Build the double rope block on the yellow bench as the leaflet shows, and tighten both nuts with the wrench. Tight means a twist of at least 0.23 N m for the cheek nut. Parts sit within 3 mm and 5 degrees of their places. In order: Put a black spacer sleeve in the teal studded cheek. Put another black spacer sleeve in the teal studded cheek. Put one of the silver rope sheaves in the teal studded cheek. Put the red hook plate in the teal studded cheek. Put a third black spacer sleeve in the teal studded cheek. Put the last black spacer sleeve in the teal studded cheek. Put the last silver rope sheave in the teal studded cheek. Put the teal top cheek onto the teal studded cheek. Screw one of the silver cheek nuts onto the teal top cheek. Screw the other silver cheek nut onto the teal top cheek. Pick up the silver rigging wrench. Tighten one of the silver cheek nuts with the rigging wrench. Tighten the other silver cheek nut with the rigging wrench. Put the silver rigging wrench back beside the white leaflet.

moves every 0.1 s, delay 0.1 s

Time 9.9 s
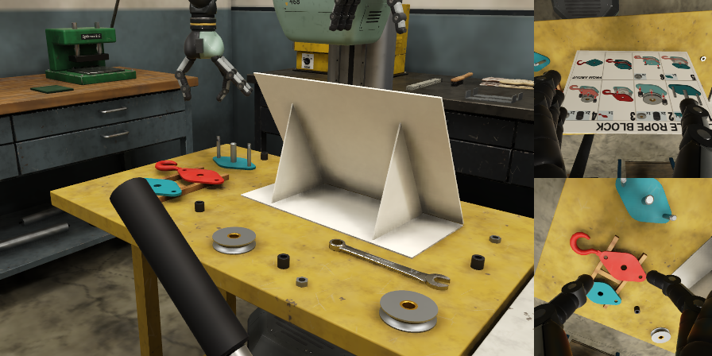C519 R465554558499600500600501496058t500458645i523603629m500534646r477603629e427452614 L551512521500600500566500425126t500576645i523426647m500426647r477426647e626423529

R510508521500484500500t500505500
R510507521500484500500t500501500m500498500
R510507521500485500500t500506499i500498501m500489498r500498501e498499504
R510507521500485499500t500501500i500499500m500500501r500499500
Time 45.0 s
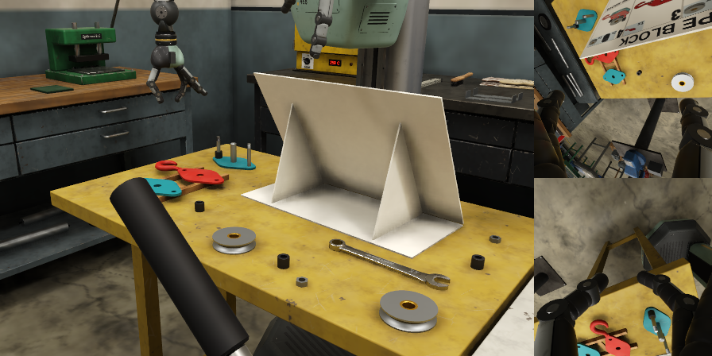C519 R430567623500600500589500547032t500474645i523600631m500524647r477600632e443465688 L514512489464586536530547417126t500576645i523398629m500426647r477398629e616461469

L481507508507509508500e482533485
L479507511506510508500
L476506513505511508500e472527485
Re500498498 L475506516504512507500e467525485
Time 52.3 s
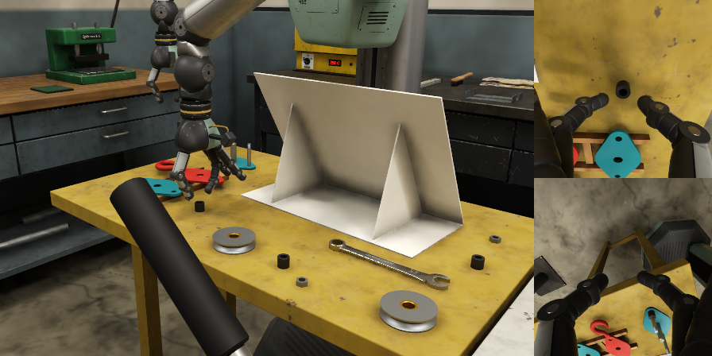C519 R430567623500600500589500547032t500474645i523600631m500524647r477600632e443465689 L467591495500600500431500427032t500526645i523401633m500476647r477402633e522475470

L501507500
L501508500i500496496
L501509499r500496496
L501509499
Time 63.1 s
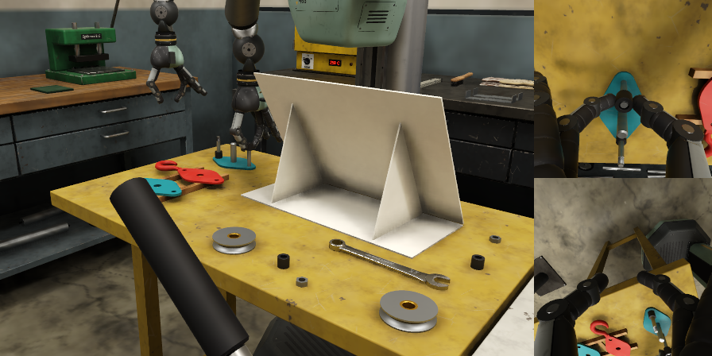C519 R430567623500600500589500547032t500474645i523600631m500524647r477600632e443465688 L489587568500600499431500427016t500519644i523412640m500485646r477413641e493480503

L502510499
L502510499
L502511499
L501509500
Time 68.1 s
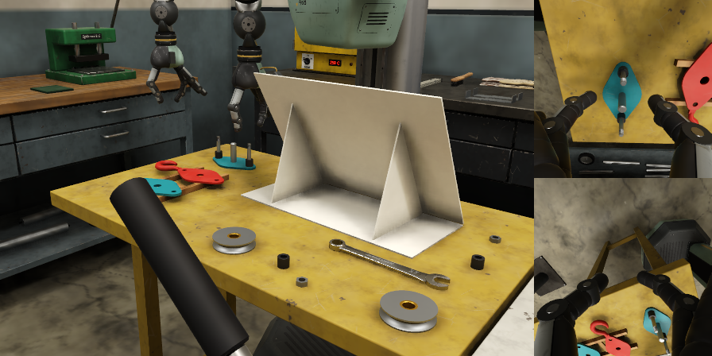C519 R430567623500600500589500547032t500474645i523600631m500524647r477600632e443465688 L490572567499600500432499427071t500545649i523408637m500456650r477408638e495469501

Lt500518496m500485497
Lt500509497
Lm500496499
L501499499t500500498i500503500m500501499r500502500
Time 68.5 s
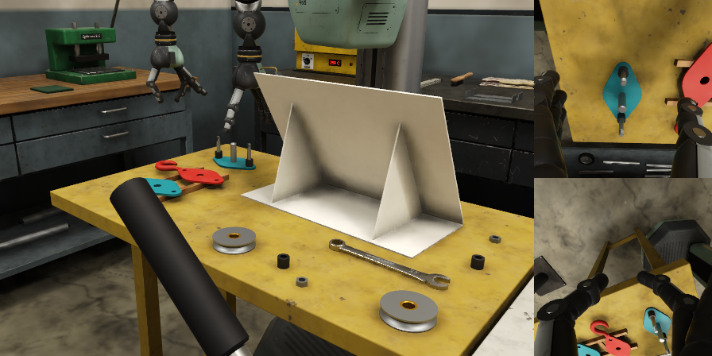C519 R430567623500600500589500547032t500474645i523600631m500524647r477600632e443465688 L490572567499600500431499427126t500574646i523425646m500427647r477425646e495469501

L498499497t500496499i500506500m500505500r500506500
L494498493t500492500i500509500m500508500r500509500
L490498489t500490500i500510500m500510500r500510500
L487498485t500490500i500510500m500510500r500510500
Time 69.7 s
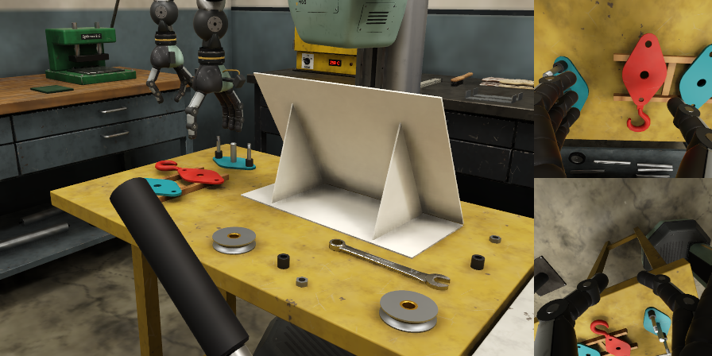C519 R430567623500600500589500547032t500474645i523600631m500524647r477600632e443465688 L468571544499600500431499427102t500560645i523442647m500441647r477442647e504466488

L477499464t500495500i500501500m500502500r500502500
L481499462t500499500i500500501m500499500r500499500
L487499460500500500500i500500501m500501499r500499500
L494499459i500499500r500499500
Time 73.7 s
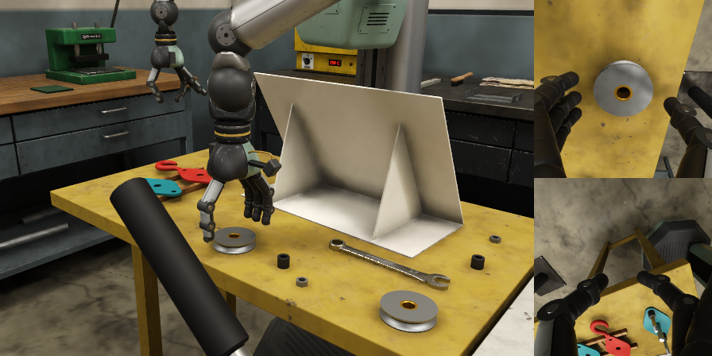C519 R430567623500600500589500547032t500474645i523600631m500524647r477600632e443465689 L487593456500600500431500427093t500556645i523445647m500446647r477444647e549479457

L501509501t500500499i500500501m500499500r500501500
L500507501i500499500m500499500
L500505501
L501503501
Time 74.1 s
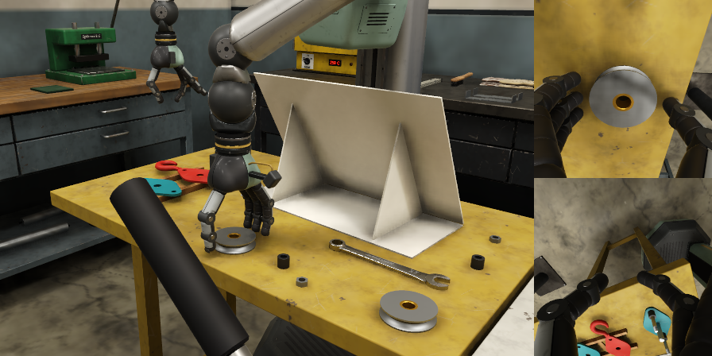C519 R430567623500600500589500547032t500474645i523600631m500524647r477600632e443465689 L487598456500600499431499427091t500555645i523446647m500447646r477445647e548482457

L501501500
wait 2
Lt500498500i500502500m500502500
Lt500495500i500505500m500506500r500504499
Li500505500
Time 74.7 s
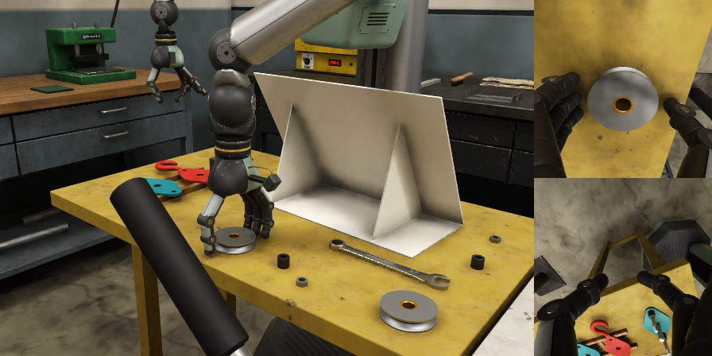C519 R430567623500600500589500547032t500474645i523600631m500524647r477600632e443465689 L486599456500600499431499427091t500555644i523446646m500446646r477446647e547482457

Lt500496501i500505500m500506500r500504500
Li500505500m500506500r500506500
Lt500498500i500505500m500505500
Lt500498500i500505500m500505500r500505500
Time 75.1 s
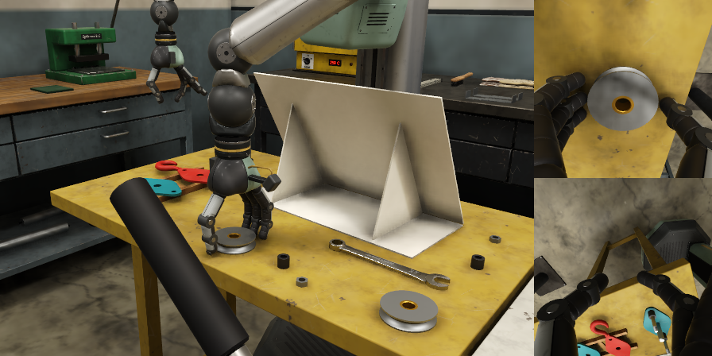C519 R430567623500600500589500547032t500474645i523600631m500524647r477600632e443465689 L486599456500600499431499427080t500551645i523452646m500453646r477450646e547482457

Lt500497500i500505500m500505500r500505500
Lt500496500i500505500m500505500r500505500
Lt500496500i500505500m500500501r500505500
Lt500496500i500505500m500499500r500505500
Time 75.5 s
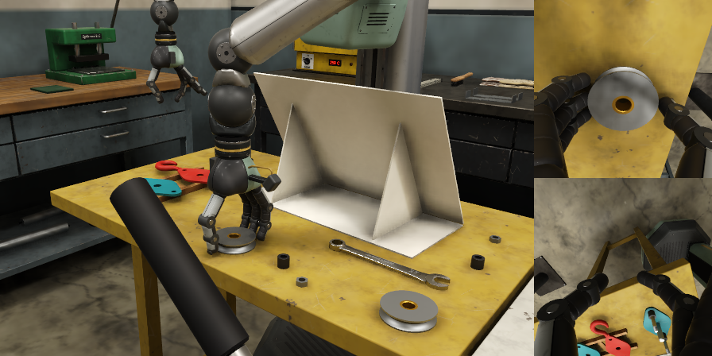C519 R430567623500600500589500547032t500474645i523600631m500524647r477600632e443465689 L487599456500600499431499427074t500549645i523457646m500458646r477457646e547482457

Lt500496500i500505500r500505500
Lt500495500i500505500r500505500
Lt500501500i500505500r500505500
Lt500501500i500505500r500505500
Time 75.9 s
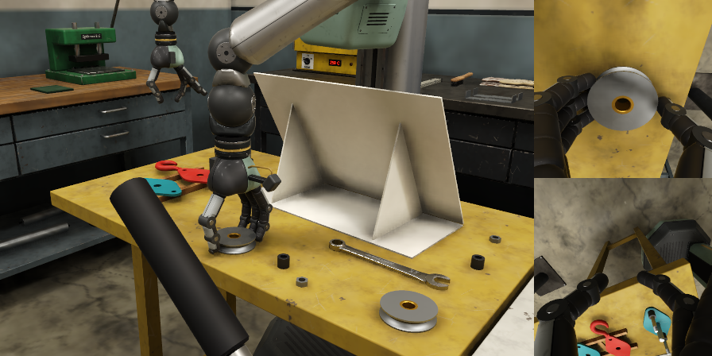C519 R430567623500600500589500547032t500474645i523600631m500524647r477600632e443465689 L486599456500600499431499427072t500546645i523463646m500456647r477462646e547482457

Li500499500r500505500
Lt500497500i500501500m500501500r500501500
Lt500491500i500503500m500504500r500502500
L500498501t500486499i500507499m500506500r500504499
L501497501t500485499i500507499m500507500r500506499
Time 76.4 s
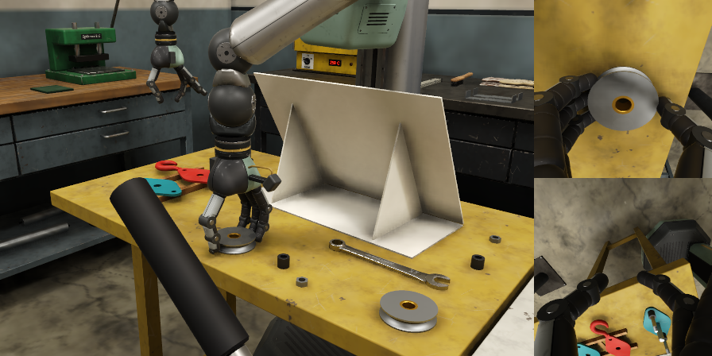C519 R430567623500600500589500547032t500474645i523600631m500524647r477600632e443465689 L486599456500600499431499427070t500545645i523464647m500457647r477464647e547482457

L501495501i500508499m500508500r500508499
L500492501t500486498i500509499
L500491501
L501493501
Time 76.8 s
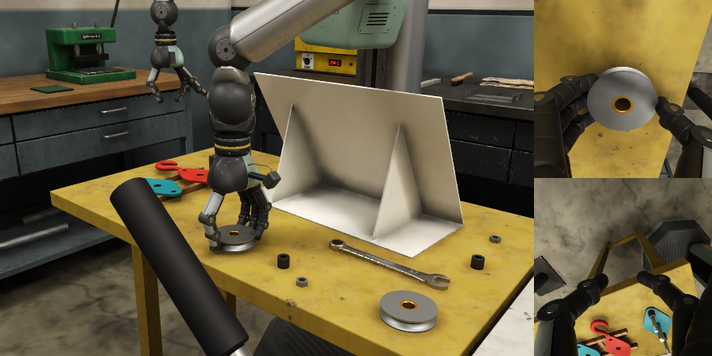C519 R430567623500600500589500547032t500474645i523600631m500524647r477600632e443465689 L486597456500600499431499427068t500544645i523465647m500458647r477465646e548482457

L501494501
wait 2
L501497501
hold
L500494501
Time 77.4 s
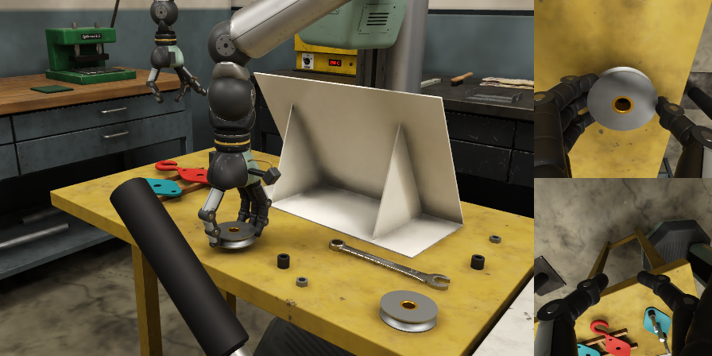C519 R430567623500600500589500547032t500474645i523600631m500524647r477600632e443465689 L486596456500600499431499427068t500544645i523465647m500458647r477465646e548481457

L500490501
L501486501
L501483501
L501479501
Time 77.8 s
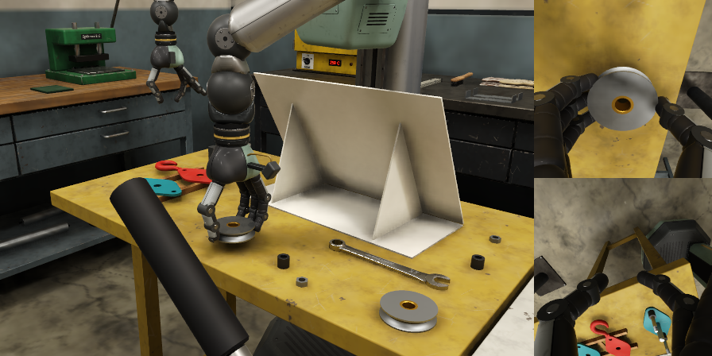C519 R430567623500600500589500547032t500474645i523600631m500524647r477600632e443465689 L486593456500600499431499427068t500544645i523465647m500458647r477465646e549480457

L501475502
L498471506e499486501
L493469511
L488474517
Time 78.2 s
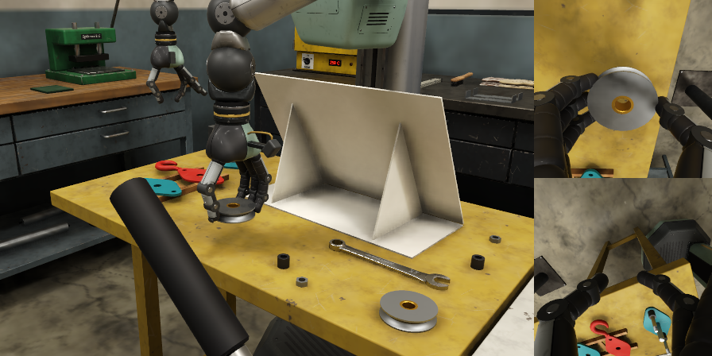C519 R430567623500600500589500547032t500474645i523600631m500524647r477600632e443465689 L486583457500600499431499427068t500544645i523465647m500458647r477465646e551475456

L487483522501500499500
L483489525
L482493527
L483496527e476497509
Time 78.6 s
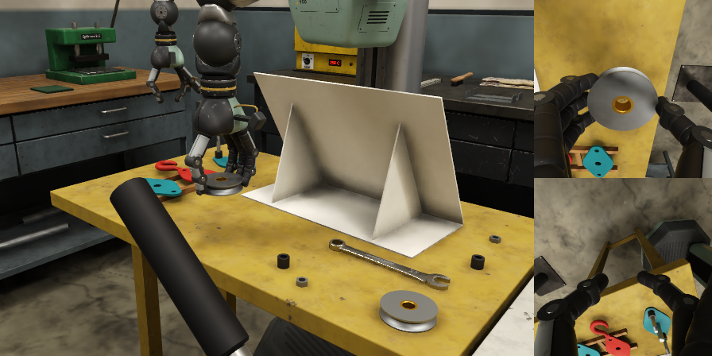C519 R430567623500600500589500547032t500474645i523600631m500524647r477600632e443465688 L479575466500600500431500427068t500544645i523465647m500458647r477465646e546472458

L482496527
L482496527
L482496527
L483498527
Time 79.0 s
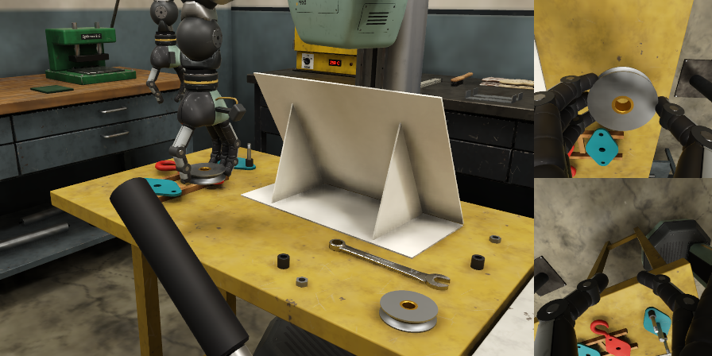C519 R430567623500600500589500546032t500474645i523600631m500524647r477600632e443465689 L471574478500600500431500427068t500544645i523465647m500458647r477465646e536471462

L483499526
L482498526
L481497527
L481497527e475499517
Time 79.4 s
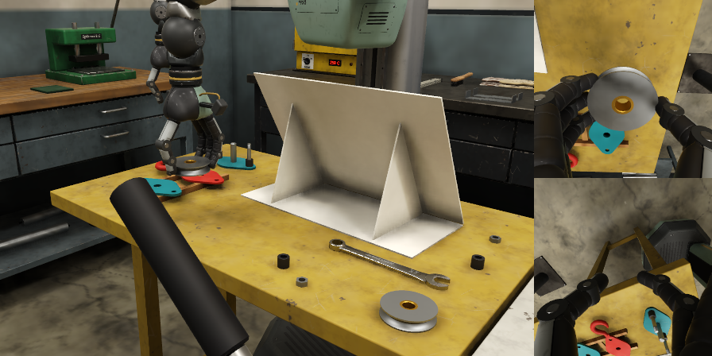C519 R430567623500600500589500547032t500474645i523600631m500524647r477600632e443465689 L463575489500600500431500427068t500544645i523465647m500458647r477465646e526472467

L481497528
L483497528
L484498528
L483498527
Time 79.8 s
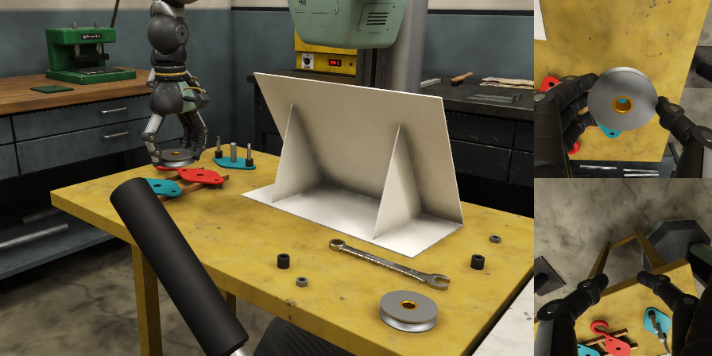C519 R430567623500600500589500547032t500474645i523600631m500524647r477600632e443465689 L454574502500600500431500427068t500544645i523465647m500458647r477465646e516472475

L483497526500500501500
L485497527
L486497530
L489497531
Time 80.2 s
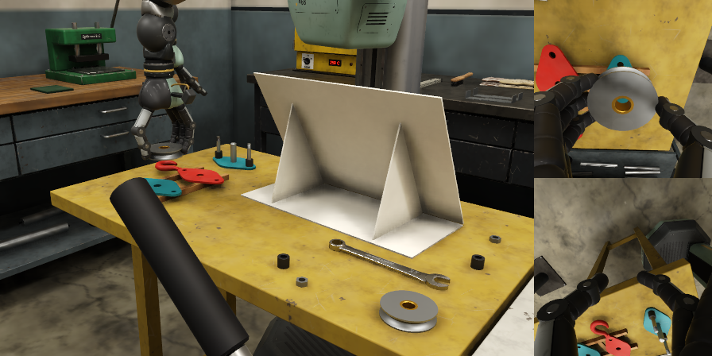C519 R430567623500600500589500547032t500474645i523600631m500524647r477600632e443465689 L446574514500600500432500427068t500544645i523465647m500458647r477465646e507473483

L493497531e483500522
L499497529
L505497530
L512498530e493499511
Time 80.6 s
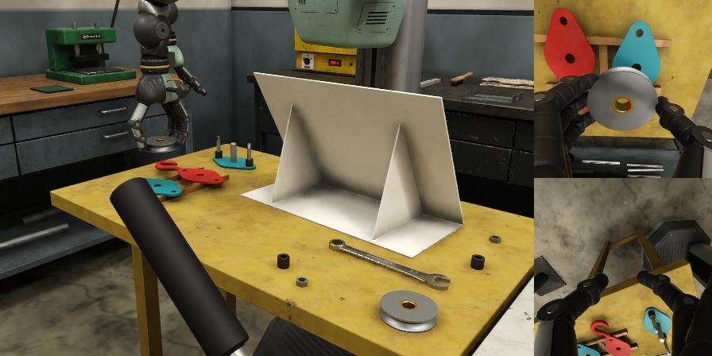C519 R430567623500600500589500547032t500474645i523600631m500524647r477600632e443465689 L442574527500600500432500427068t500544645i523465647m500458647r477465646e501474491

L515497529e494491511
L519497526
L522497525
L523498525e497499505
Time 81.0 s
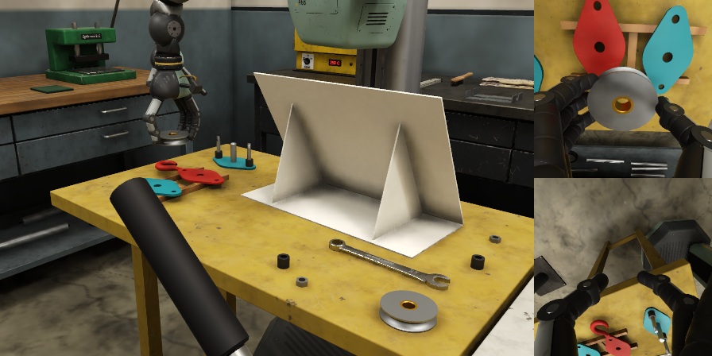C519 R430567623500600500589500547032t500474645i523600631m500524647r477600632e443465689 L448574540500600500431499427068t500544645i523465647m500458647r477465646e498472495

L522498525
L522498525
L523498525
L523498525
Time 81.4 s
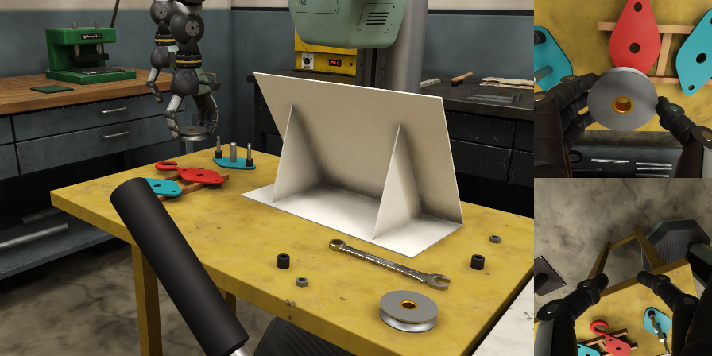C519 R430567623500600500589500547032t500474645i523600631m500524647r477600632e443465689 L457574551500600500432499427068t500544645i523465647m500458647r477465646e497472497

L523498526e493495514
L523498525e492488518
L523498525
L523500524
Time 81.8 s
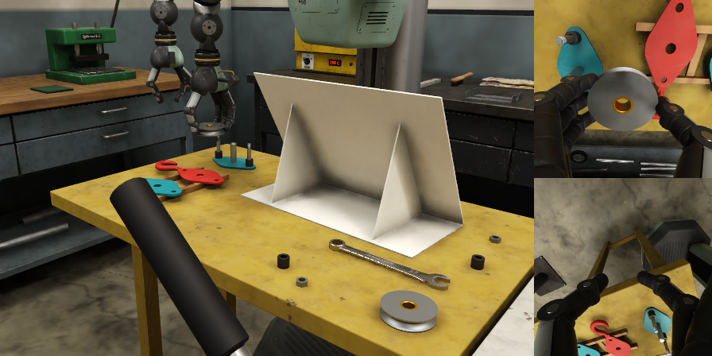C519 R430567623500600500589500547032t500474645i523600631m500524647r477600632e443465688 L466574563500600500432499427068t500544645i523465647m500458647r477465646e494470502

L522501523
L520502521
L517504518
L512507514
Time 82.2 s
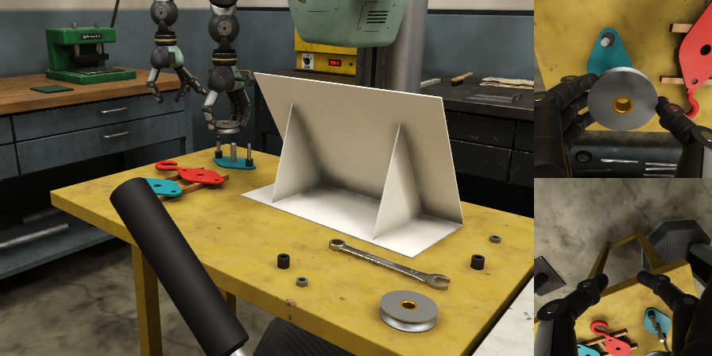C519 R430567623500600500589500547032t500474645i523600631m500524647r477600632e443464688 L475575573500600500432499427068t500544645i523465647m500458647r477465646e491472508

L506509507e497506509
L503509502
L502506499
hold
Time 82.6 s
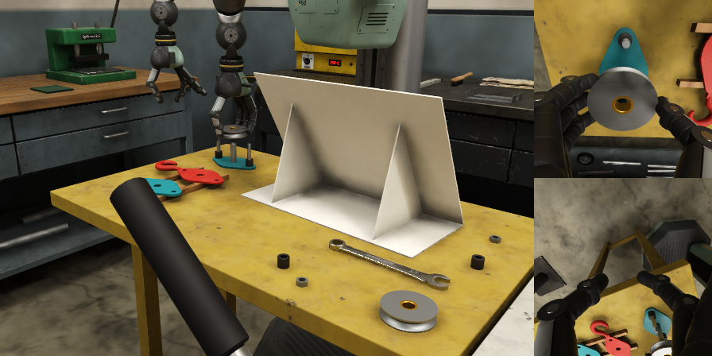C519 R430567623500600500589500546032t500474645i523600631m500524647r477600632e443465688 L478580577500600500432500427068t500544645i523465647m500458647r477465646e490475512

L502499499
L502498500
hold
hold
hold
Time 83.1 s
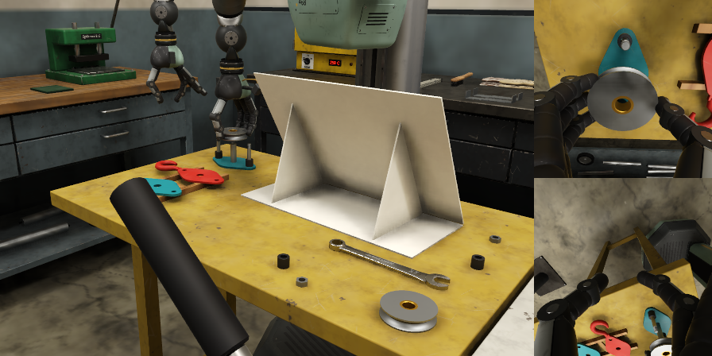C519 R430567623500600500589500547032t500474645i523600631m500524647r477600632e443465688 L479581577500600500431500427068t500544645i523465647m500458647r477465646e490476512

L502498499
hold
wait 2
L501500499
L502501499
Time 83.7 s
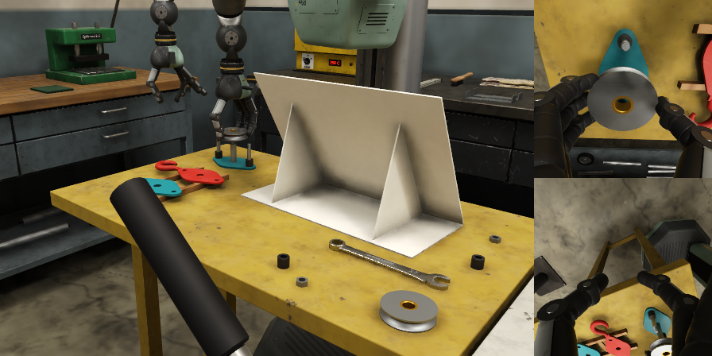C519 R430567623500600500589500547032t500474645i523600631m500524647r477600632e443465689 L479581577500600500431500427068t500544645i523465647m500458647r477465646e490476512

L502503499
L502504499
L502503499
L502502498499500500500
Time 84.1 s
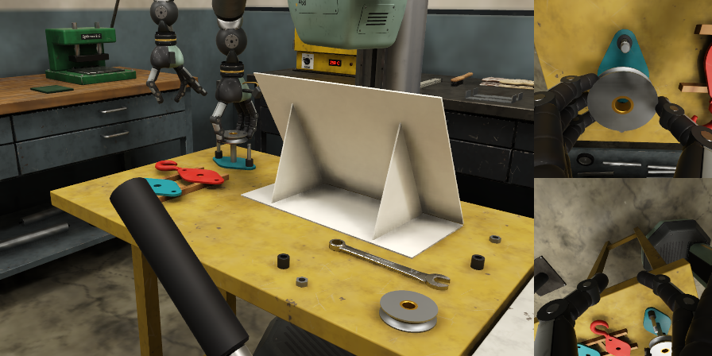C519 R430567623500600500589500547032t500474645i523600631m500524647r477600632e443465689 L479583577500600500432500427068t500544645i523465647m500458647r477465646e490477512

hold
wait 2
L501498500
L501499500
L501501500
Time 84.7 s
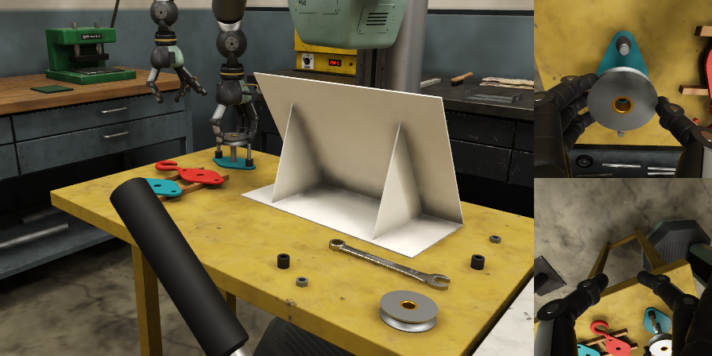C519 R430567623500600500589500547032t500474645i523600631m500524647r477600632e443465689 L479584576500600499432499427068t500544645i523465647m500458647r477465646e489478512

L501502500
L501502500
L502501499
L502501499
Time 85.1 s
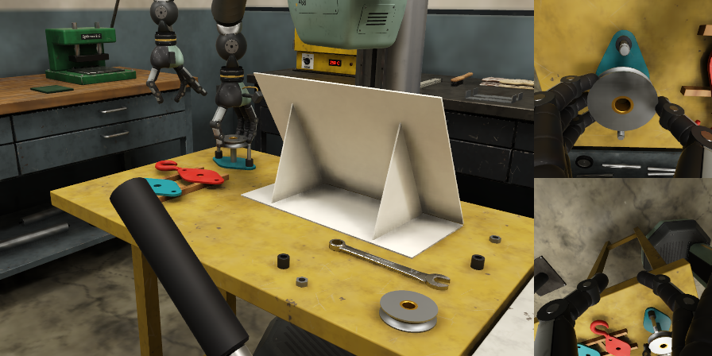C519 R430567623500600500589500547032t500474645i523600631m500524647r477600632e443465689 L479586576500600499432499427068t500544645i523465647m500458647r477465646e489479513

L502501500
L502501499
L501500499
L501500499
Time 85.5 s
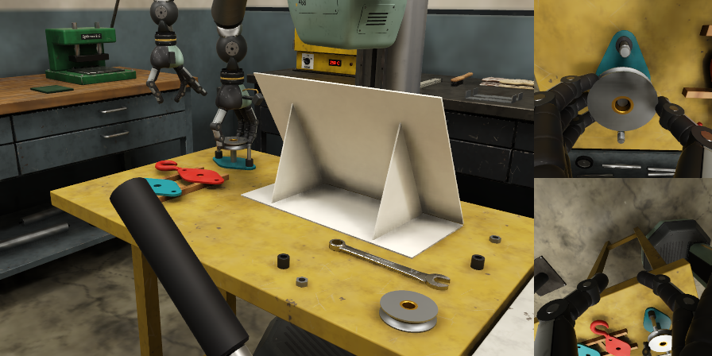C519 R430567623500600500589500547032t500474645i523600631m500524647r477600632e443465688 L479587576500600499431499427068t500544645i523465647m500458647r477465646e489480513

L502499499
hold
hold
L502500499
L502503499
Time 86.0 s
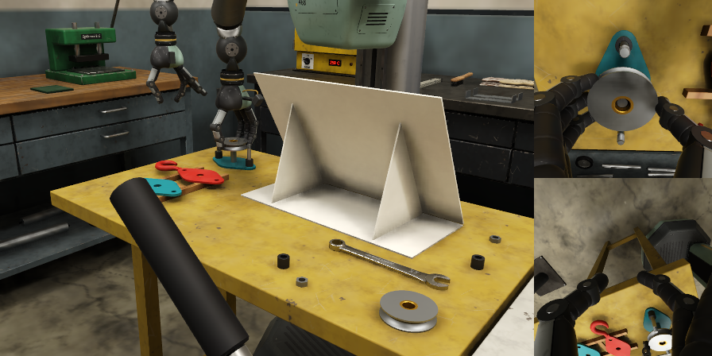C519 R430567623500600500589500547032t500474645i523600631m500524647r477600632e443465688 L479587576500600499431499427068t500544645i523465647m500458647r477465646e489480513

L502506500
L502508500
L502509500
L502509500
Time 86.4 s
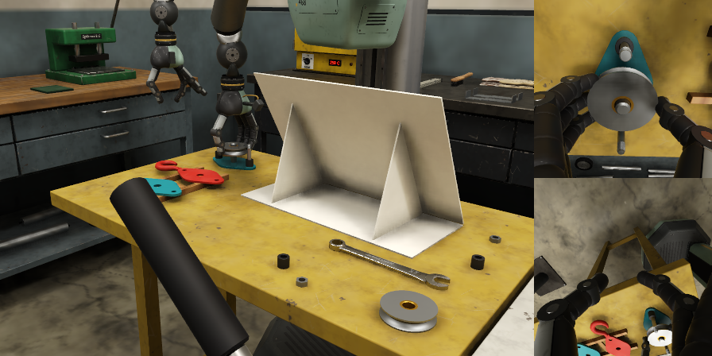C519 R430567623500600500589500547032t500474645i523600631m500524647r477600632e443465688 L479591576500600499432499427068t500544645i523465647m500458647r477465646e489482513

L501508500
L501507499
L501505499
L501503500
